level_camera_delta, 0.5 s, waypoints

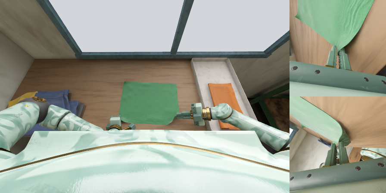R 195 594 169, -86 50 9, 28 61 -74, 8. L -151 621 156, -9 76 64, 1 64 -77, 8. Base. Head 0 64. Camera 1427, 0 90 44, 100 0 0

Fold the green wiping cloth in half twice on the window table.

R506500476499501499515 L497493482493501499515
